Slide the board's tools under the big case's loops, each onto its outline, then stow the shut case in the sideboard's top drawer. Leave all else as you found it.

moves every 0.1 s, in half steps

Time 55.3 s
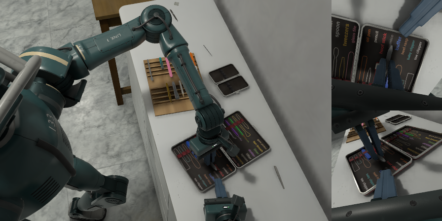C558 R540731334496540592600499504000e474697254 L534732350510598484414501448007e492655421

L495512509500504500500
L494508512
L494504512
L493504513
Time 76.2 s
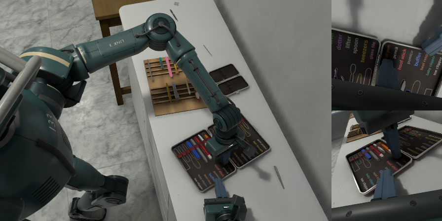C558 R540731334496540592600499504000e474697254 L546736351511598483414500448000e495657416

L491502515
hold
hold
hold
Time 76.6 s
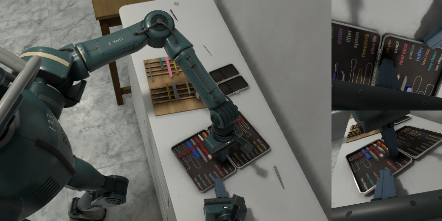C558 R540731334496540592600499504000e474697254 L545736353511598483414500448000e494657418

L502480499
L500458503501500502516e495474504
L486450530501504502500
L469460564504506502500
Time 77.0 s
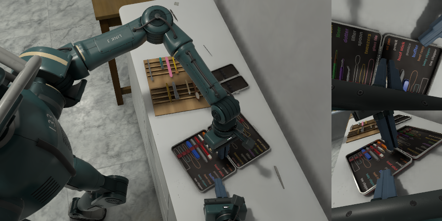C558 R540731334496540592600499504000e474697254 L544729355510598484414500449009e492653420

L458478588504508502500
L453492598507510502500
L448500601507512502500e437502577
L450500603507512502500e431504574
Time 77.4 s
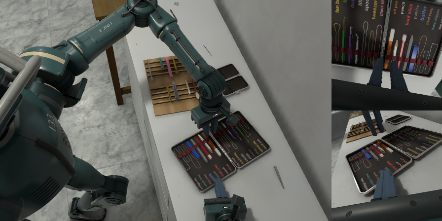C558 R540731334496540592600499504000e474697254 L534726375508599487411502455016e481652436

L450500603505512503500e427508569
L451502602507512505500
L451502602507510505500
L450502603507510502500
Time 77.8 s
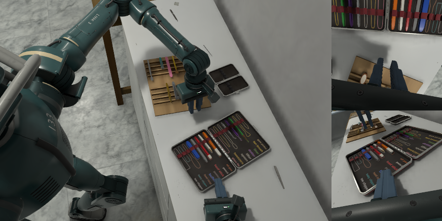C558 R540731334496540592600499504000e474697254 L523725396505599490407501463016e464655450

L451500602507510502500
L451500602507512502500
L451500602508512504500
L450500603508510504500
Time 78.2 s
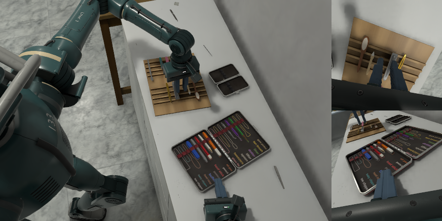C558 R540731334496540592600499504000e474697254 L512725417503600495404501471016e446662458

L451500602507510502500e415542515
L451500602507510502500e421544510
L453502598505510503500e427540505
L457506589505510503500
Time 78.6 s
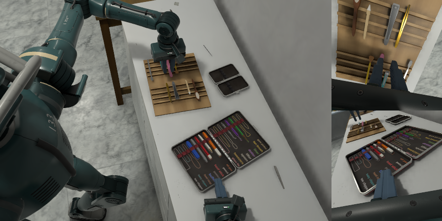C558 R540731334496540592600499504000e474697254 L501725438501600498402501478016e428670460

L471518562
L485528533504504502500
L496522511
hold
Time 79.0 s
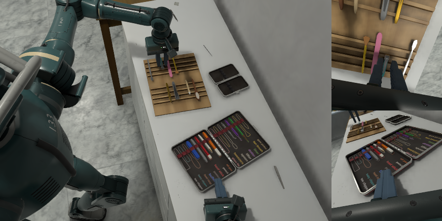C558 R540731334496540592600499504000e474697254 L497729447500600501402500482016e423672460

hold
hold
L503510497500498500500
L503520495
L503522495498498501500
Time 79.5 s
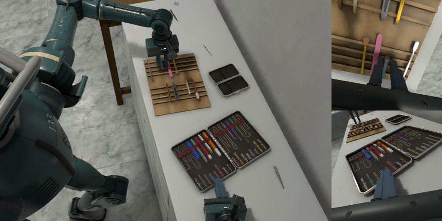C558 R540731334496540592600499504000e474697254 L497731447500600501402500481016e423672460

L502516496
L502510499500498500500
hold
hold
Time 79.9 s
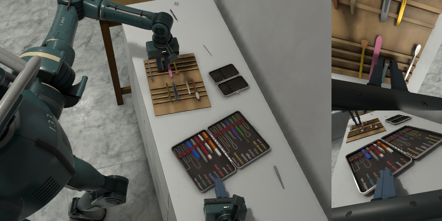C558 R540731334496540592600499504000e474697254 L497733446500600500402500479016e424671460

hold
L502500499500500500484
hold
hold
hold
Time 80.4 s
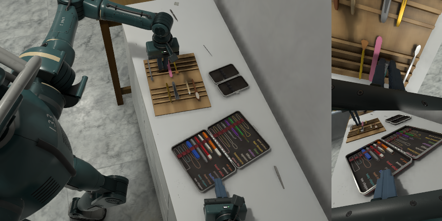C558 R540731334496540592600499504000e474697254 L497733446500600500402500479009e424671460

L500488500
L500466497
L507456474500498500500
L517466435498494501500
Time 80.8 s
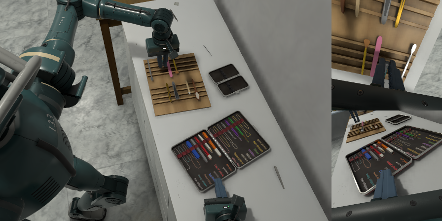C558 R540731334496540592600499504000e474697254 L498728444500600500402500479009e424671460

L525482405498492501500
L527496390497490500500
L527502388497490500500
L528504389497488500500
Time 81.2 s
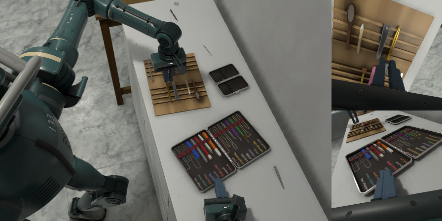C558 R540731334496540592600499504000e474697254 L503726423500600500404500473009e437665460

L529504386499488498500
Re498502501 L527504388499490498500e594458467
L527502388497490500500
L530500391497488500500
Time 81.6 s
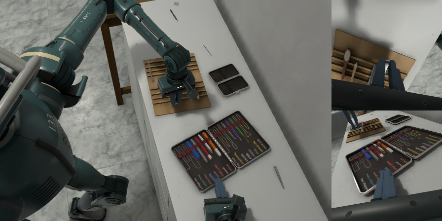C558 R540731334496540592600499504000e474697254 L509726399501600499406501465009e457657454

L528504389497488500500
L528504389497490500500
L528504389497490500500e586474422
L528502389499490498500
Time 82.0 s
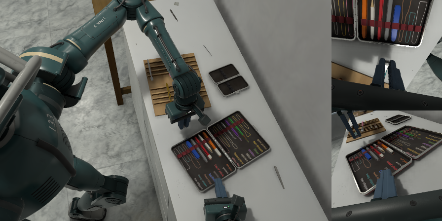C558 R540731334496540592600499504000e474697254 L515727376501600498409500458009e477651440

L528502389499490498500
L527504388497490500500
L528506392497490500500
L526510402499490498500e548500410
